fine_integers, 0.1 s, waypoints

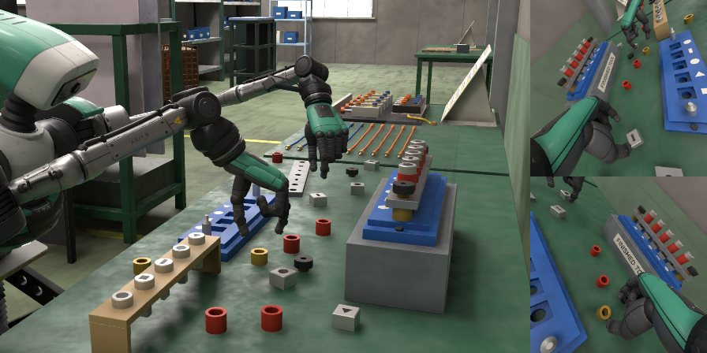R 640 -77 63, 0 -1 -100, 88 47 -1, 26, tips 15 18 125, 15 75 126, 6 44 74, -10 41 66, -22 39 60. L 667 258 80, -1 -1 -100, -53 85 -1, 28, tips 15 -18 125, 15 -76 125, 6 -44 75, -10 -40 66, -21 -39 59. Base. Camera 913 -1015 410, -26 93 -26, 96 28 0
64049,-7714,6251,-16107,-26959,115,2615,1501,1829,12457,1491,7536,12551,601,4353,7439,-1003,4052,6645,-2153,3879,6000,66664,25811,8018,8572,-30111,136,2759,1538,-1751,12456,1487,-7630,12506,599,-4389,7459,-978,-4014,6640,-2140,-3878,5942,0,0,0

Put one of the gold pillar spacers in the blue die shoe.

64018,-7702,6320,-16074,-26999,155,2640,1515,1815,12457,1466,7553,12550,594,4332,7463,-1015,3988,6608,-2107,3880,6037,66720,25905,7232,8603,-30176,126,2730,1527,-1758,12459,1564,-7540,12541,586,-4321,7558,-1019,-4061,6601,-2157,-3853,5992,41,8,-2
